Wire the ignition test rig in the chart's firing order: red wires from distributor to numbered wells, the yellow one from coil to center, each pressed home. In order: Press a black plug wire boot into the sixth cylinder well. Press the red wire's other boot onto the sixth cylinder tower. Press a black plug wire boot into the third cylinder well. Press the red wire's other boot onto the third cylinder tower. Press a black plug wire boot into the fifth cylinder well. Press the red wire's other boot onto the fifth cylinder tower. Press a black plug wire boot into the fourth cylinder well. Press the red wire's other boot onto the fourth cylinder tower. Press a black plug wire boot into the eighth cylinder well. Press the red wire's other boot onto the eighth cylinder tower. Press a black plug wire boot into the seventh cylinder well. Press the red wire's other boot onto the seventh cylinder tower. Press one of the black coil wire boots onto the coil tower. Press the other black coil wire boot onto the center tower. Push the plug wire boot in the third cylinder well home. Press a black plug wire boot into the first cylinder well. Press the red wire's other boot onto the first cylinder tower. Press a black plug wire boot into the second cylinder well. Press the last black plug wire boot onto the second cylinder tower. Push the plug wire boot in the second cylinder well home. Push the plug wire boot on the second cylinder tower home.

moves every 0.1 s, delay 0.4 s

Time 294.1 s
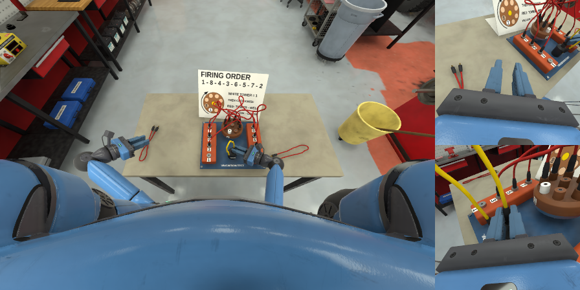C563 R521687337417524550551497586013e548655234 L413658337561546564572501430023e437656253 E500563

R499500499
R499499499
R499499499499500499514
R499499499500500500509
hold
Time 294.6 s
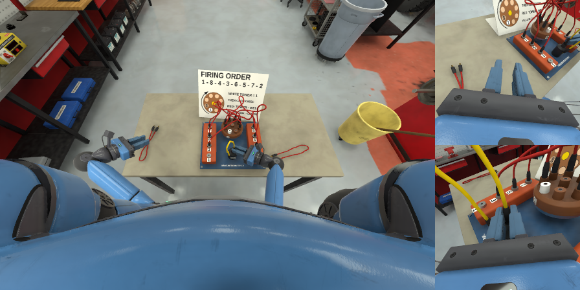C563 R521687337417525550551498586013e548655233 L413658337562546564572501430023e437656253 E500563

hold
hold
hold
R502499500
R509496495
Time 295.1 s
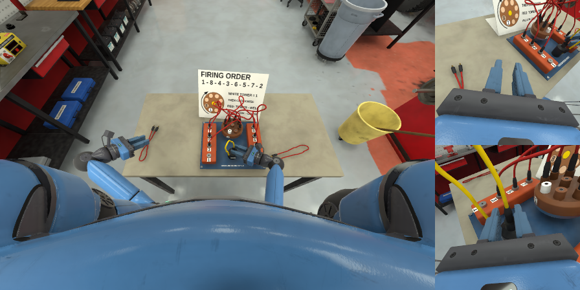C563 R521687337417526549551498586027e548655233 L413658337562546564572501430023e437656253 E500563

R517493489
R520491487
R519491488
R511494493
R503498498
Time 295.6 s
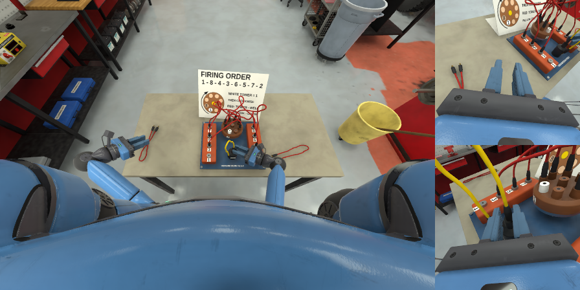C563 R524686335417526549551498586022e548655232 L413658337562546564572501430023e437656252 E500563

R500500500
hold
R501498501500499500504 L502500501
R507491505498496500500 L513503504501502500500
R514483510497492499500 L527507507502504500500
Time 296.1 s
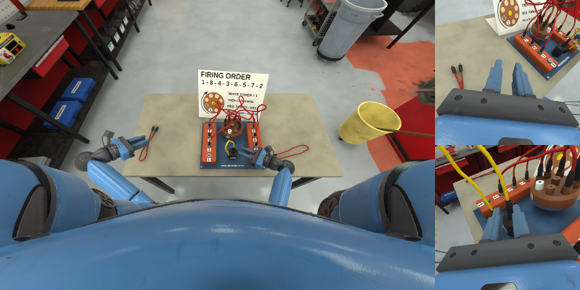C563 R530683331417526549551498586022e545655231 L413658337562546564572501430023e437656253 E500563

R519477519495488498500 L539513505501505501500
R522474524493487496497 L548517500500506502500
R530473521493491495500 L552519497499508504500
R537475512495498495500 L553519495498509505500
R538483496500508495500 L553520495499509504500
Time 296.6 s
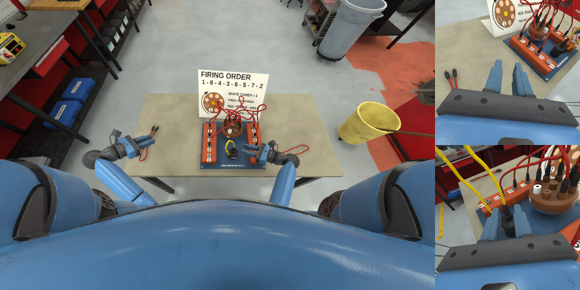C563 R535677334413528541543500590026e548656237 L422661339564545562569502428023e440656252 E500563

R538491483503517496500 L552520496502510503500
R542493484503519497500 L552519495503509502500
R547491492501518497500 L552518494504508500500
R551490501500517496500 L552518491506506498500
R551491505499516496500 L552518487506504496500
